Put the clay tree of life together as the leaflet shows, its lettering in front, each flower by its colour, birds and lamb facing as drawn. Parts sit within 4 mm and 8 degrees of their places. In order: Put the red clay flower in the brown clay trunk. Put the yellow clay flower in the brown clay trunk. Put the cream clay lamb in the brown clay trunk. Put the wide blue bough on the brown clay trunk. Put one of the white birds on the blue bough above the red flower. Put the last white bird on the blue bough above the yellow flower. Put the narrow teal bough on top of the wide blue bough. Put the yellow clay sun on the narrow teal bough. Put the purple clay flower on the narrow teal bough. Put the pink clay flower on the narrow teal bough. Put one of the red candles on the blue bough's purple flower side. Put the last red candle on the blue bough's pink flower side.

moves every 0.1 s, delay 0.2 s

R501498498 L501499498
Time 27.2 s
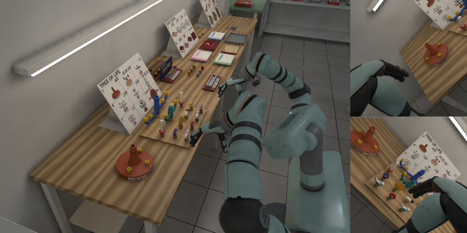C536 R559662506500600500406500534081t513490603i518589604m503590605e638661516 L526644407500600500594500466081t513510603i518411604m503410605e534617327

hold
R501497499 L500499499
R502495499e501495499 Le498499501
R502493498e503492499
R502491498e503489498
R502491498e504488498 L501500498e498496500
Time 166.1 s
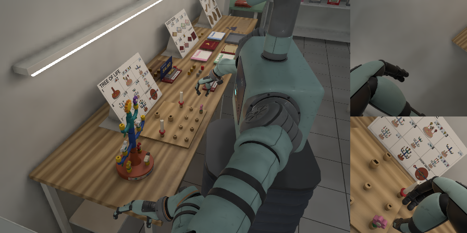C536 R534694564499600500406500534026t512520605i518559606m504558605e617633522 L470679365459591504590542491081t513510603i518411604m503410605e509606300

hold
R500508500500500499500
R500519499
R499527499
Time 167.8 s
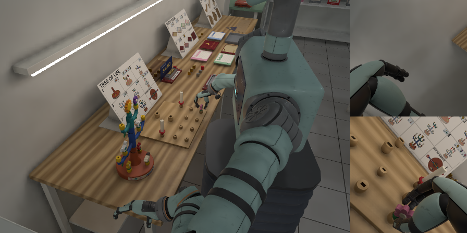C536 R533715563500600500406500534025t512521605i518558606m504558606e610644518 L470679365459591504590542491081t513510603i518411604m503410605e509606300

Rt500506500i500493500m500494500
Rt500506500i500493500m500494500
Rt500502499i500497499m500498499
Rt501507497i500495497m500498498
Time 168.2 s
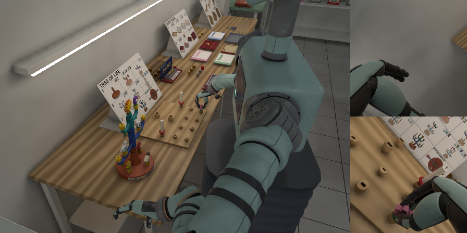C536 R533715563500600500406500534010t512528605i518550606m504550606e610644518 L470679365459591504590542491081t513510603i518411604m503410605e509606300

Rt501513496i499492497m500497498
Rt502516494i499490496m500496498
R500498499
R500496499t501514495m500495498
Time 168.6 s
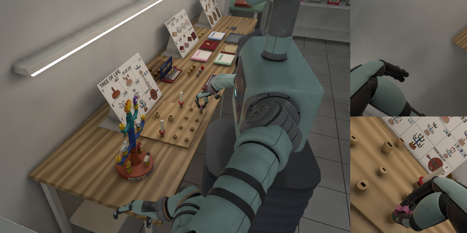C536 R533715563500600500406500534008t513528605i518549606m503549605e610644518 L470679365459591504590542491081t513510603i518411604m503410605e509606300

R500493500
R500490500
R500487500
R500486500
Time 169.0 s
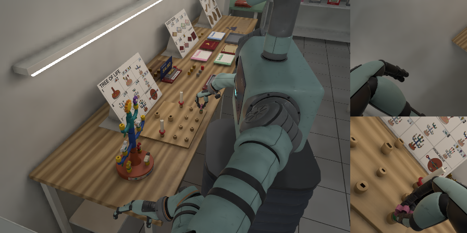C536 R533714563500600500406500534007t512529604i517549606m503549605e610643518 L470679365459591504590542491081t513510603i518411604m503410605e509606300

R500487500
R500492500
hold
hold
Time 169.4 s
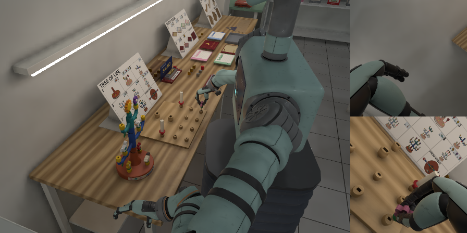C536 R533709563500600500406500534007t512529604i517549606m503549605e612641519 L470679365459591504590542491081t513510603i518411604m503410605e509606300

R491490498
R482480496
R474472494
R468466492
